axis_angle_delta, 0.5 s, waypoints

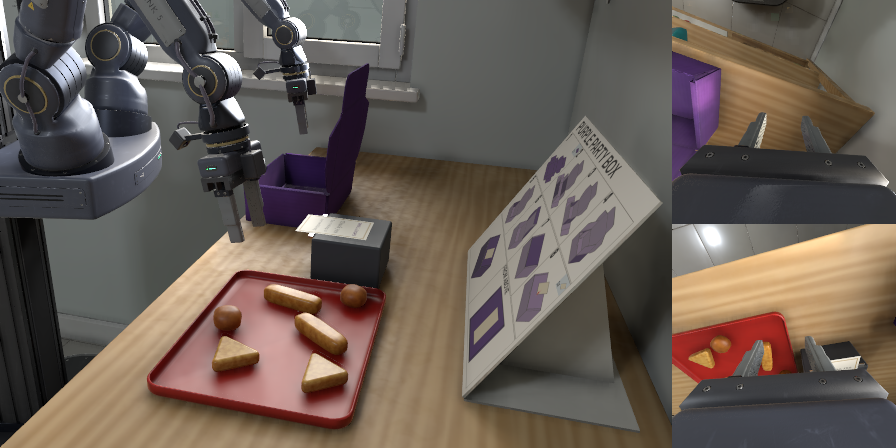R 421 -392 92, 21 -8 -97, 38 92 0, 59. L 498 219 109, 17 -1 -99, 1 100 0, 50. Base. Camera 509 -1215 437, 5 92 -38, 100 -4 5

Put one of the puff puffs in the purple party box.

right position: -2.2 -11.2 -1.3; rotation: 0.14 0.34 -0.93 8.8; gripper: 6.0
left position: 0.0 -0.1 0.0
base: 0.0 0.0 0.0
